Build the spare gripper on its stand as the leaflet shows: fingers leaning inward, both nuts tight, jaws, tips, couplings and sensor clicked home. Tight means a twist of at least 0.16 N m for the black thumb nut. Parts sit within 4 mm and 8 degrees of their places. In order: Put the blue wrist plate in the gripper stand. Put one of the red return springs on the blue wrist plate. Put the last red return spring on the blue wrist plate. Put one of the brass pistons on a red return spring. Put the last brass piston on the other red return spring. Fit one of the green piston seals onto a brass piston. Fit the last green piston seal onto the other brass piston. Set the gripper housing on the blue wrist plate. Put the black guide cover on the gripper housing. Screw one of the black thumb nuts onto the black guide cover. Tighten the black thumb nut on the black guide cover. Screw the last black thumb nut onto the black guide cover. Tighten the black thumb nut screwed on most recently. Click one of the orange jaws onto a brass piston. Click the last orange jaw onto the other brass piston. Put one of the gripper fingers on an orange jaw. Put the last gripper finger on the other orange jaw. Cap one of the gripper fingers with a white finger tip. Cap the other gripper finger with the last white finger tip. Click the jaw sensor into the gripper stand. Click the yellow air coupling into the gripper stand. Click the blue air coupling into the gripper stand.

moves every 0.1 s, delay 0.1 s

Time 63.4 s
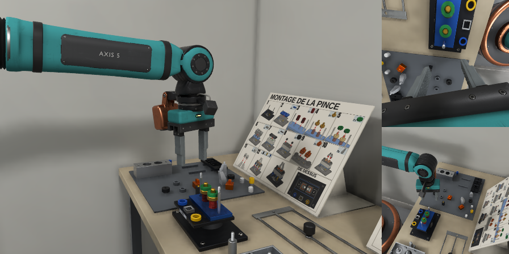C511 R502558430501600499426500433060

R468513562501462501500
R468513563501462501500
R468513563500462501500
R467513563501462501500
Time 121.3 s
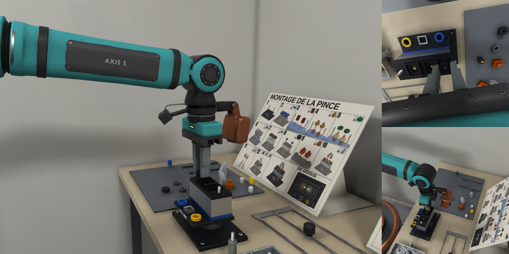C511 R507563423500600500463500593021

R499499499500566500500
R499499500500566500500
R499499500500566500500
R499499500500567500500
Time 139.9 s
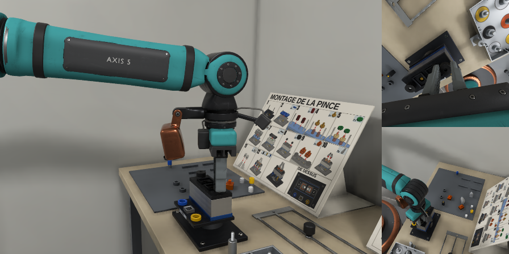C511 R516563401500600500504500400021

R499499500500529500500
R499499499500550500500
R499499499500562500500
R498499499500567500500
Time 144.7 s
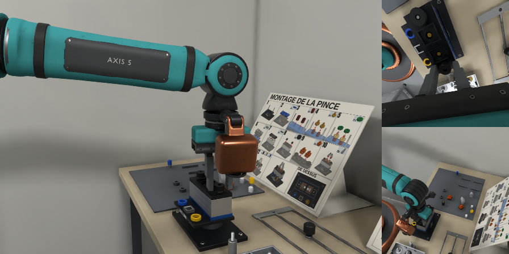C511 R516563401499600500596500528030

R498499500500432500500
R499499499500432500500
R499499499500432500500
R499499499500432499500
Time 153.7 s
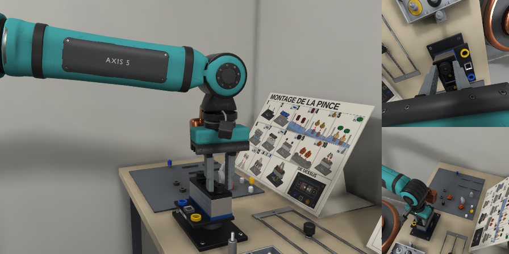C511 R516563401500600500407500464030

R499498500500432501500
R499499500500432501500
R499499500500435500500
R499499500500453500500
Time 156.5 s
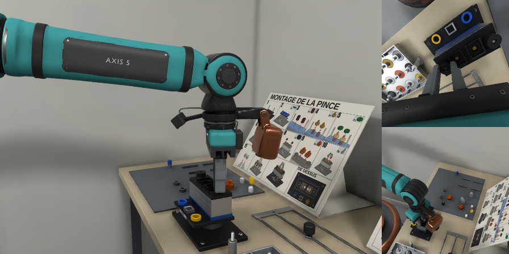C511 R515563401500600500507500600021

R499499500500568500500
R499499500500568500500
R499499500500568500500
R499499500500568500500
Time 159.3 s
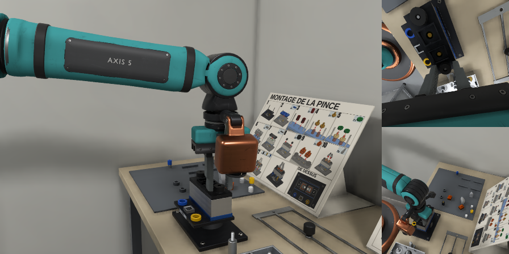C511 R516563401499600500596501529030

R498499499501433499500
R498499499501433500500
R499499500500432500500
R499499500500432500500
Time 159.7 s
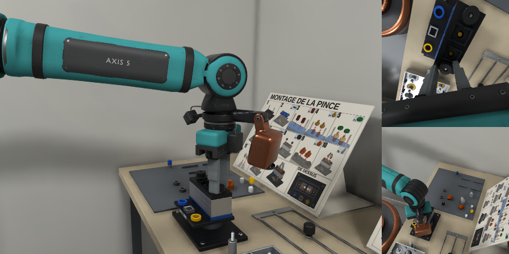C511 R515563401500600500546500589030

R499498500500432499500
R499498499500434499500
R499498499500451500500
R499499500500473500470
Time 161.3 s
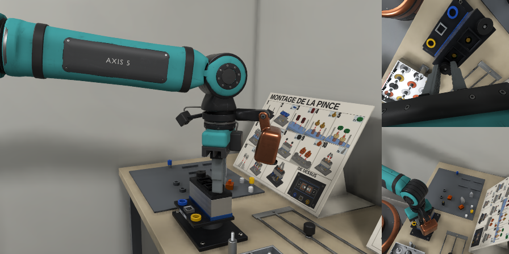C511 R515563401500600500538500593021

R499499500500566500500
R499499500500566500500
R499499500500566500500
R499499500500567500500
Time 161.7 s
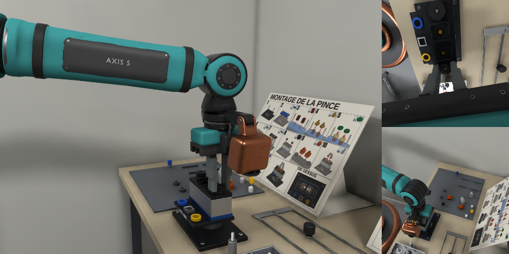C511 R515563401500600500593500538021

R499499499500567500500
R499499499500566500500
R499499500500549501500
R499499500500528501500
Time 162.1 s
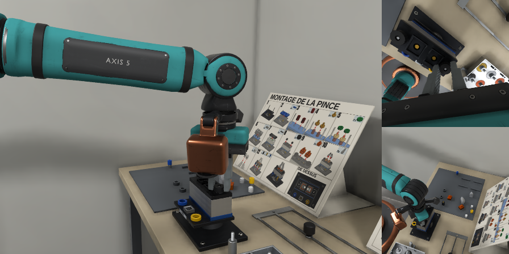C511 R516563401500600500592500461021

hold
hold
hold
hold
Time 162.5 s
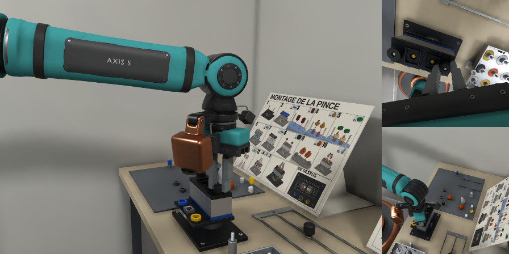C511 R516563401500600500580500440021

R499499500500503500500
R499499500500505500500
R499499500500505500500
hold
hold
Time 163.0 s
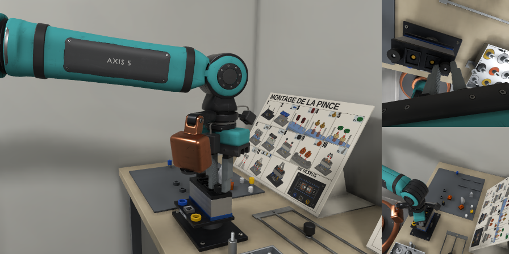C511 R516563401500600500578500438021

hold
R499499500500502500515
R499499500500501500509
hold
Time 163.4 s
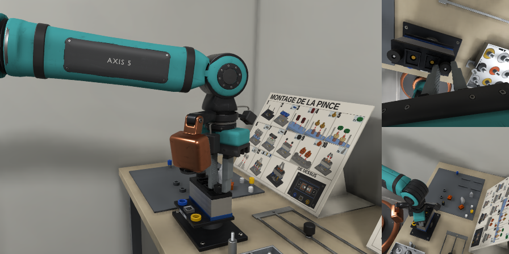C511 R516563401499600500578500437034

hold
hold
hold
R499486501
R500474505500497499500
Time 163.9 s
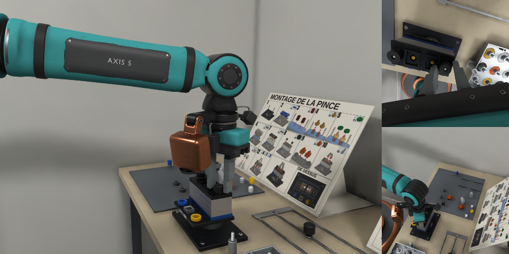C511 R516563401499600500577500437030

R503467519500486499500
R507470535500473500509
R510483546500462500500
R511496549500455500500
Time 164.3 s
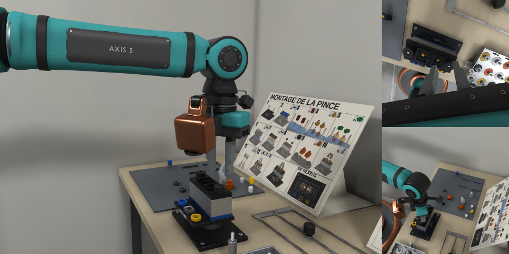C511 R517554406500600500585500448034

R510506549500452500500
R509511548501451500500
R509515547501452500500
R509516546501452500500
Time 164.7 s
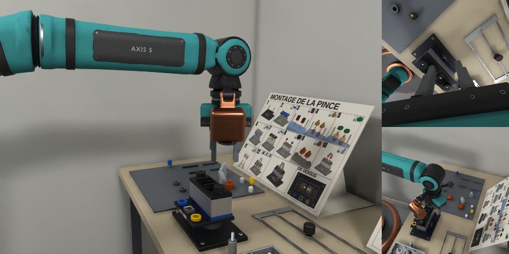C511 R521555423500600499600500501039

R510517545500452500500
R510518546500451500500
R509518545501451500500
R509518546501452500500
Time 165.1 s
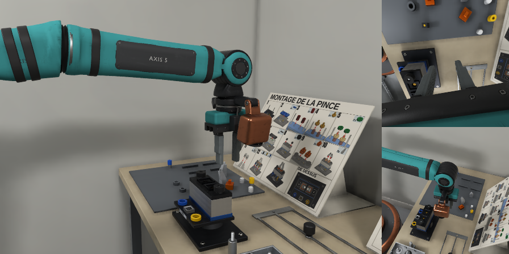C511 R525561439499600499583501556039

R510520548501454500500
R511522549501457499500
R509522542501469499500
R506520531501482500500
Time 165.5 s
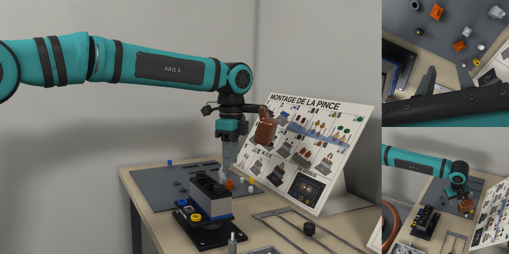C511 R528568456500600499541501591039

R503513517501492500500
R501506508
hold
hold
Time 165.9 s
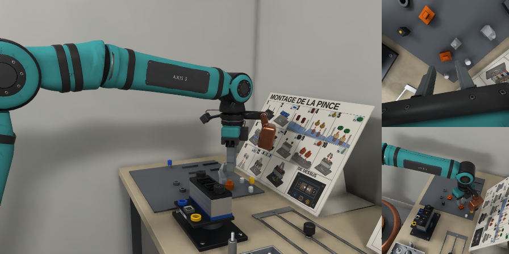C511 R530574464500600500525500597039

hold
R499508499
R499517499500501500500
R499526499
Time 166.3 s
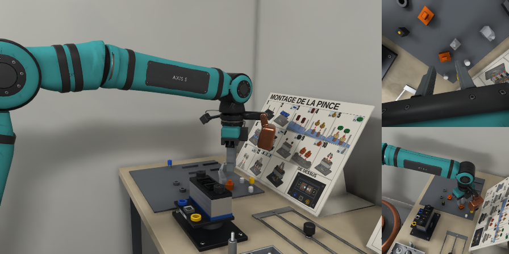C511 R530575464500600500525500597039

R500530499
R500526499
R499520499
R499510499
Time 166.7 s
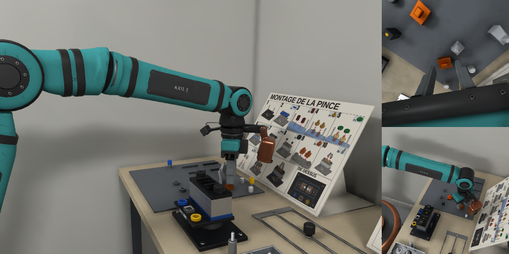C511 R530583464500600500525500597039

hold
hold
R499499500
R499499500500500499461
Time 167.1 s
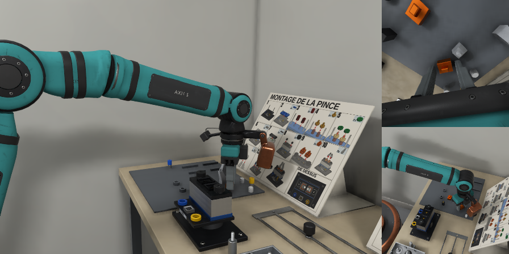C511 R530587464500600500525500597039

hold
hold
hold
hold
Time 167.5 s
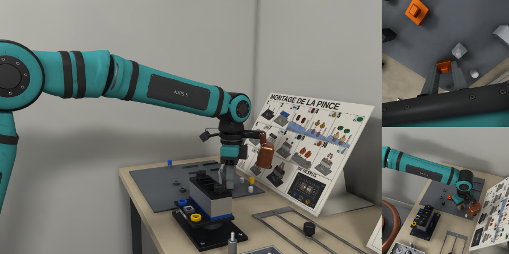C511 R530587464500600500525500597025

hold
R499488497500501500500
R497476494500503500500
R492463483500510500500
R487457471500517500500
R483456459500525500500
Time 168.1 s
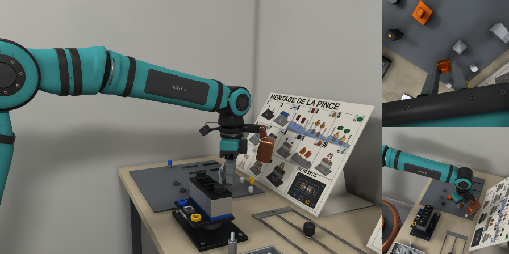C511 R530583463500600500528500596025

R480458452500530500500
R477463448500532501500
R476466446500533501500
R475469444500533501500
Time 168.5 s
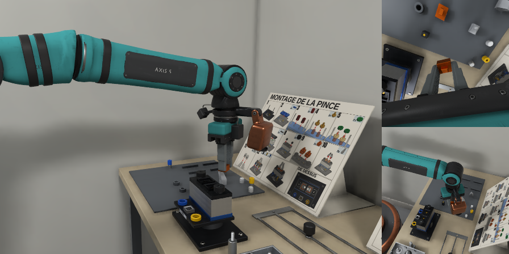C511 R523567447501600500559499581025

R475471443499533500500
R475476443499530500500
R476483445499527500500
R481496456499519500500
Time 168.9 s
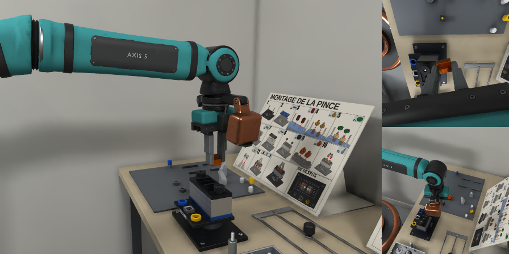C511 R515557428500600501585499553025

R487507470499511500500
R493512485
R496510493
R498506497
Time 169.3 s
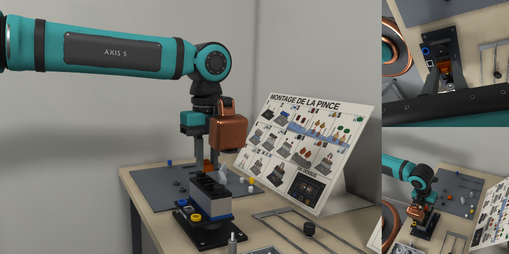C511 R510558416500600500593500537025

R499503499
hold
hold
hold
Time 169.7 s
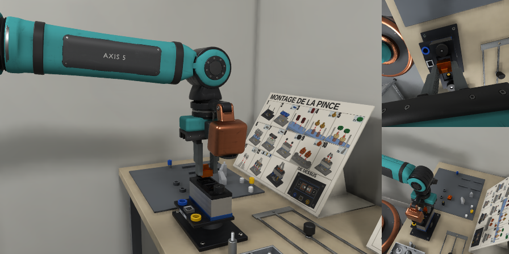C511 R510560415500600500593500537025

R499503499
R499506499501500501500
R499508499
R499508500
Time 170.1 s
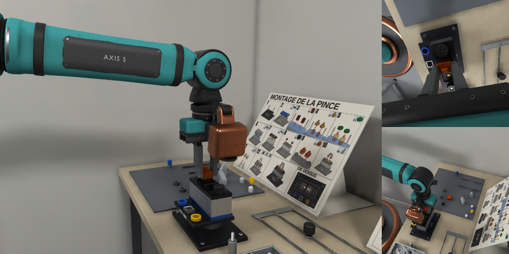C511 R510561415500600500593500537025

R499507500
R499506500
hold
hold
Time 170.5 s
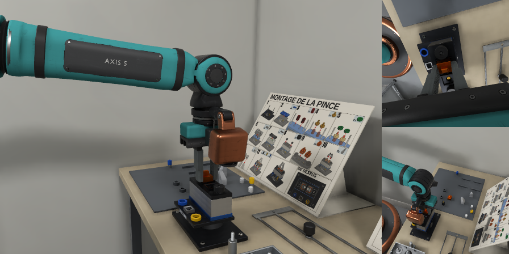C511 R510563415500600501593500537025

R499500499
R499498499
R499497499
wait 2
R499497500500501500514
R499497500500501500509
hold
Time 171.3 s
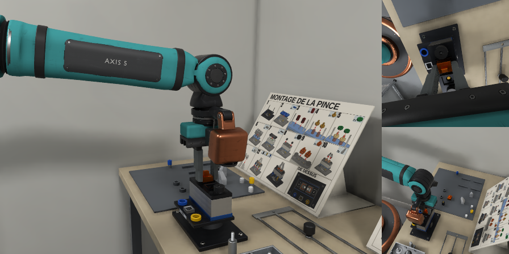C511 R510563415500600500593500537037

hold
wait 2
R499487499
R499473501500498500500
R498458509500491500500
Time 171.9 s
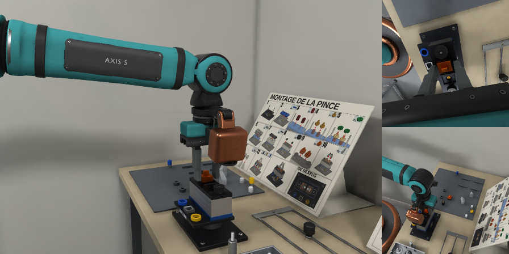C511 R510562415499600500593500536034

R497453519500481500500
R496467534500470500500
R495486544500461500505
R494507551500455500500
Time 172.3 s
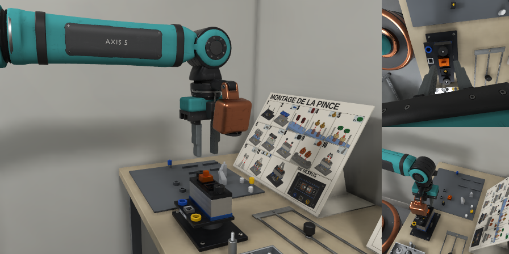C511 R509548421500600500585500553034

R495518551500453500500
R495526550501453500500
R494529548501453500500
R494531547501453500500
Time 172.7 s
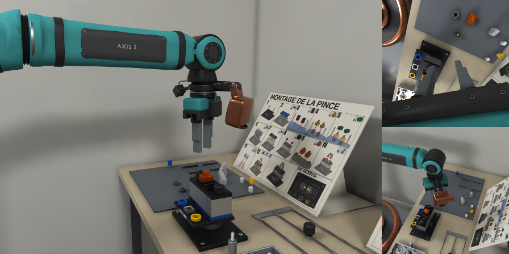C511 R508553438499600499545501589039

R494532547501453500500
R495533548501455500500
R495534547501460500500
R496531539501471500500
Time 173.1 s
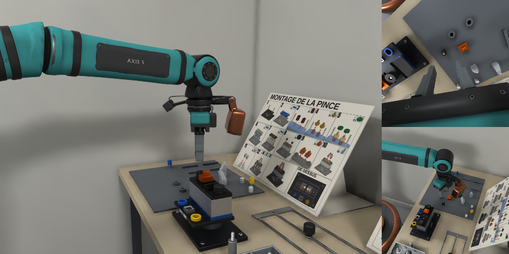C511 R506564454500600499491501600039

R497527528501483500500
R498517515
hold
hold
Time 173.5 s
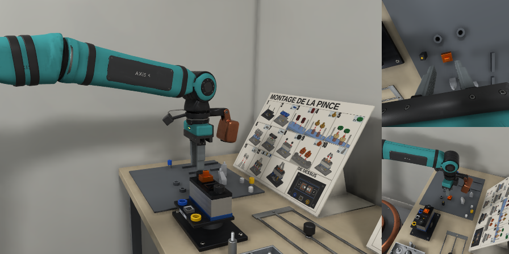C511 R505573466500600499465501594039

hold
R499508499
R499518500
R499527500
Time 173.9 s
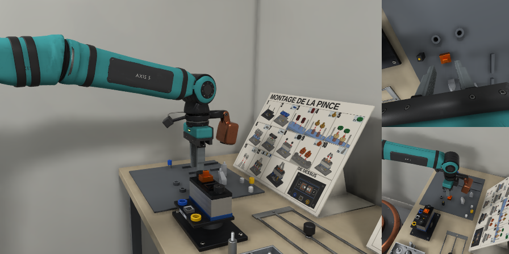C511 R505575466500600500465500594039

R499530500
R499526499
R499520499
R500511499
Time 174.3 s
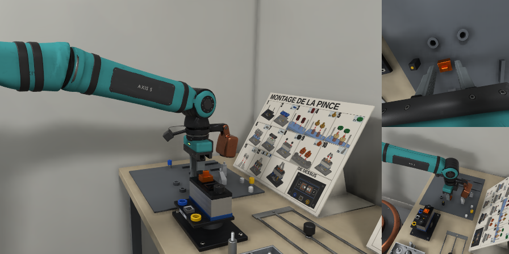C511 R505585466499600500465500594039

hold
hold
hold
R499499499500500499461
hold
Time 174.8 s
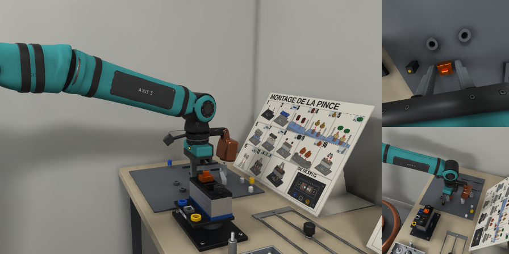C511 R505588466500600500465500594039

hold
hold
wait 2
R500488497501498500500
R501476492501495500500
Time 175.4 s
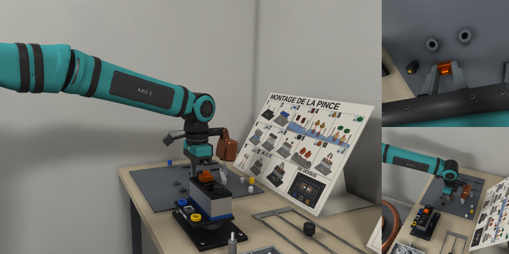C511 R505588466500600500465500594025

R502463479500486500500
R503457466500476500500
R505457455500465500500
R506460450500458500500
